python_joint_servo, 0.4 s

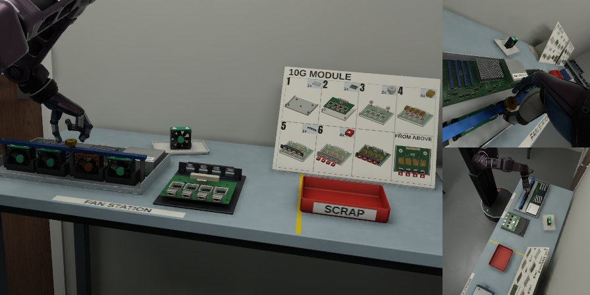R joints 116 12 -140 110 79 -72 150, 480 -107 103, 0 0 -100, 58 -82 0, 39, tips 13 14 105, 20 66 105, 5 66 105, -8 33 56, -17 33 50. Torso joints 705. Base. Camera -511 -631 447, 94 15 -31, 17 -98 5
arm.servo_j([2.019, 0.207, -2.442, 1.928, 1.374, -1.263, 2.618])
arm.gripper.move(0.039)
arm.move_thumb(0.013, 0.014, 0.105)
arm.move_index(0.020, 0.066, 0.105)
arm.move_middle(0.005, 0.066, 0.105)
arm.move_ring(-0.008, 0.033, 0.056)
arm.move_little(-0.017, 0.033, 0.050)
torso.move(0.705)
base.move(0.000, 0.000, 0.000)

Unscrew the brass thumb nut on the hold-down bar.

arm.servo_j([2.000, 0.202, -2.446, 1.920, 1.360, -1.260, 2.630])
arm.gripper.move(0.042)
arm.move_thumb(0.013, 0.012, 0.105)
arm.move_middle(0.005, 0.067, 0.105)
arm.move_little(-0.018, 0.033, 0.050)
